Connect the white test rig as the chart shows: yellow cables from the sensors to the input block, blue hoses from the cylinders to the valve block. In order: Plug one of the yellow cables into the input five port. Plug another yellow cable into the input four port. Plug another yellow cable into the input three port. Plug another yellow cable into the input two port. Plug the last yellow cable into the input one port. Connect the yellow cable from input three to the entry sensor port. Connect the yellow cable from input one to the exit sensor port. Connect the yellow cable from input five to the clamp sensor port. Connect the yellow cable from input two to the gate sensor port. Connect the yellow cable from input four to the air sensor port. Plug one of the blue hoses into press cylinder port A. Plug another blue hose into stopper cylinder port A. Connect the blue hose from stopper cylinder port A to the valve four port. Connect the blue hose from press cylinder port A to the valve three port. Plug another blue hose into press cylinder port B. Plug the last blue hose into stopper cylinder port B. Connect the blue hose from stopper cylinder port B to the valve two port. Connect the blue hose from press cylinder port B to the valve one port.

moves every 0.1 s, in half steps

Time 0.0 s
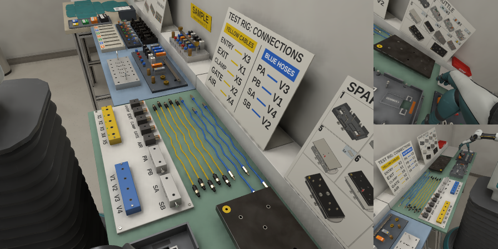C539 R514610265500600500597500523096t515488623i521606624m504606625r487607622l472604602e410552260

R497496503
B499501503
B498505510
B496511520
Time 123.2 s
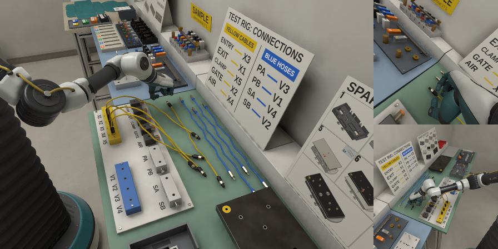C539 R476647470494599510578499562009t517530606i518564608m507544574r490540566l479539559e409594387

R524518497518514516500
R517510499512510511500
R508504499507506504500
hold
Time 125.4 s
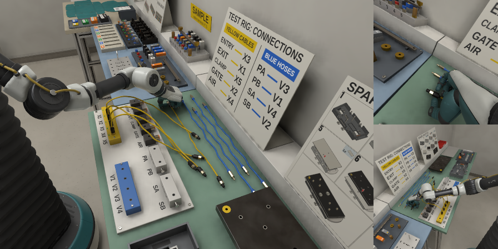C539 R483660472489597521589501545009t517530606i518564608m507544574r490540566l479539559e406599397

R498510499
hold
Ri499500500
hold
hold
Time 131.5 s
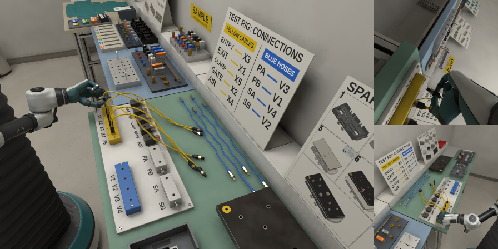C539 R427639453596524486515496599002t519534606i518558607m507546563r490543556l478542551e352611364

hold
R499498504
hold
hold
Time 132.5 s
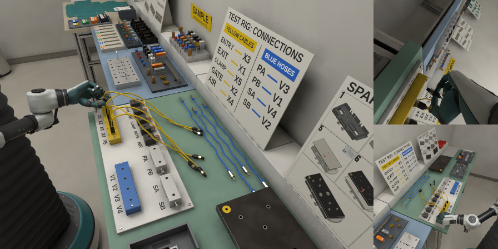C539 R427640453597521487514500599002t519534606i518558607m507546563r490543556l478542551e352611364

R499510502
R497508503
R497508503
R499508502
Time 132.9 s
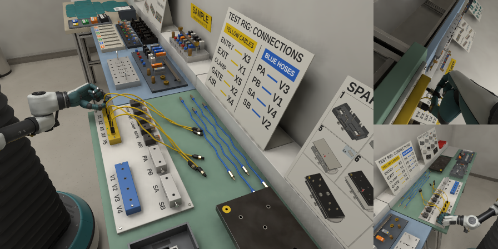C539 R427642453597520487514500599002t519534606i518558607m507546563r490543556l478542551e352611364

R500506503
R500504503
R500504503
R500504503
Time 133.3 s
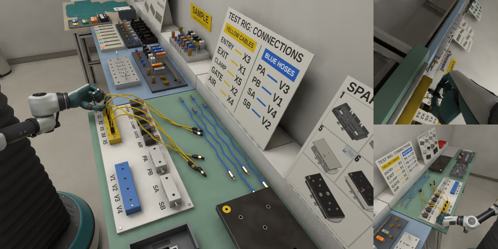C539 R427643453597520487514500599002t519535606i518558607m507546563r490543556l478542551e353611364

R500504503t500512494i502489494m500499500
Rt501514492i503487492
Rt501516491i503485491
R499502502t502518490i504483489
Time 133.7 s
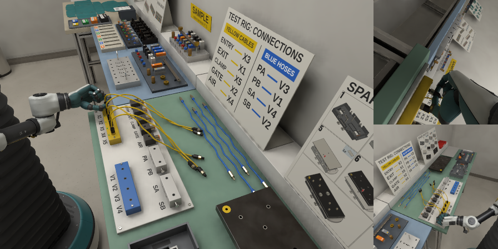C539 R427644454597520487513500599001t518535605i519558607m507545563r490543556l478542551e353611365

Rt503519488i504482487
R499502502t503520488i504481487
R499504502
R497506500
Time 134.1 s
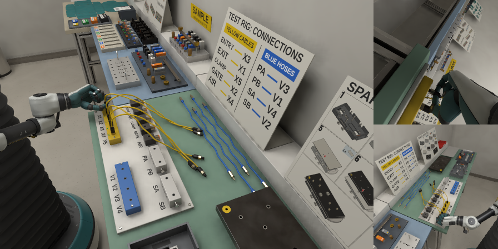C539 R427644454597520487513500599000t517536605i519558607m507545563r490543556l478542551e353611365

R497510500
R498512499
R498514499
R498518496
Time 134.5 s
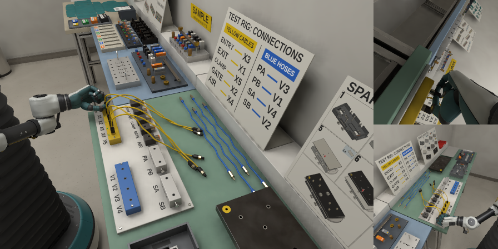C539 R427645454597520487513499599000t516536605i518558607m507545563r490543556l478542551e353612365

R498520496
R500524494
R500522494497500500500
R500524494
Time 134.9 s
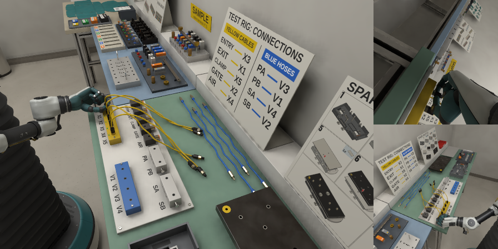C539 R427647454597520487513499599000t515536605i518558607m507545563r490543556l478542551e353612365

hold
R500520494
R500520494
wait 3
R500512497t503510495i502489494
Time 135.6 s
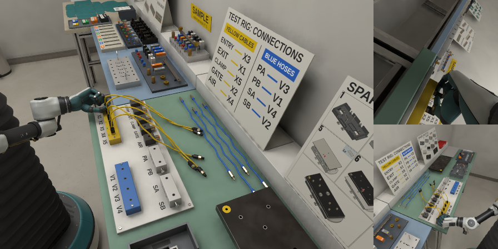C539 R427647454597520487513499599000t514537604i518558607m507545563r490543556l478542551e354612365

R500506500t500500501i500499500
R500500503t500498500i500501500
R499494504t501496500i500503499
R496490505t501496500i500503499
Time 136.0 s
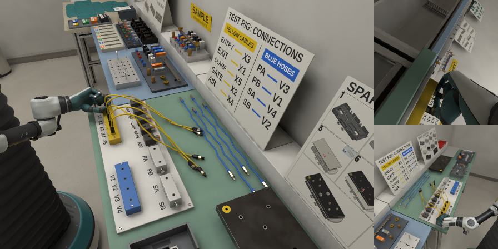C539 R427647454597521487513500599005t514533605i518561607m507545563r490543556l478542551e353612365

R490488505
R471478506m500500501
R454462510t502500501m500499505r500497503l500499501
R467432511502500501500t503499501i500501500m500498507r500498506l500498505
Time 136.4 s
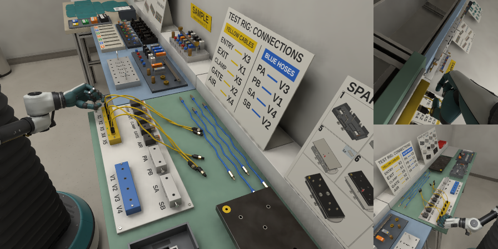C539 R422642455597520487513501599007t515531606i518563607m507544566r490541558l478541552e347612365

R496404507m500499507r500499505
R524386500m499500506r500500503
R537386495t501499500r500500502l501499503
R537392495500502497500m500500503r500500502l501499503
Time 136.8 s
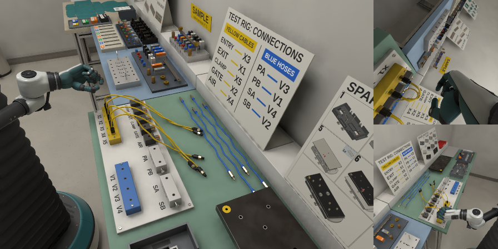C539 R426621454597522487513500599009t517530606i518564607m506543573r490541562l479539557e347611364

R528402498r500500502
R518414500498500499500r500500502l500500502
R513432501r500500502
R507458501r500500502
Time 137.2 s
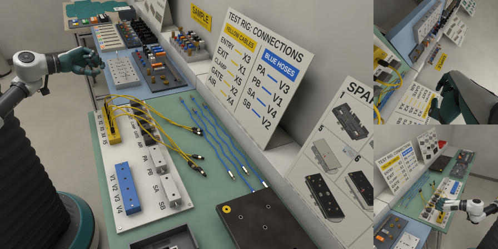C539 R430606453597521487513500599009t517530606i518564607m506543574r490541565l479539559e354611364

hold
hold
hold
R497498503498500499500
B499498500
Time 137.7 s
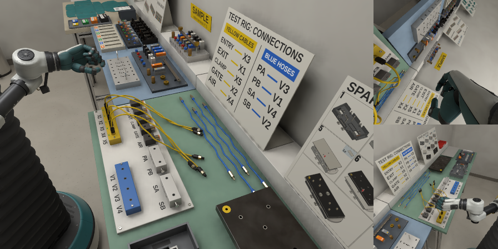C539 R430605453597520487513501599009t517530606i518564607m506543574r490540566l479539559e355612365

R499498504 B496494501
B493490501
B491485501
R500498497 B489481501
